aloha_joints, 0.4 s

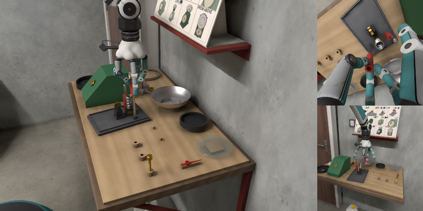R joints 25 51 82 -1 48 -20, 621 -261 180, -2 0 -100, 100 -8 -2, 13, tips 0 -15 146, 89 -29 145, 8 11 146, -9 12 146, -89 -29 145. Torso joints 861. Base. Camera 205 -1087 604, 46 73 -50, 84 -54 -1
[0.433, 0.888, 1.435, -0.014, 0.830, -0.347, 0.08, 0.000, -0.015, 0.146, 0.089, -0.029, 0.145, 0.008, 0.011, 0.146, -0.009, 0.012, 0.146, -0.089, -0.029, 0.145, 0.861, 0.000, 0.000, 0.000]

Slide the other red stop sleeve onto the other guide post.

[0.433, 0.908, 1.431, -0.014, 0.814, -0.347, 0.00, 0.000, -0.005, 0.140, 0.090, -0.029, 0.145, 0.004, 0.004, 0.142, -0.004, 0.004, 0.141, -0.089, -0.028, 0.145, 0.861, 0.000, 0.000, 0.000]
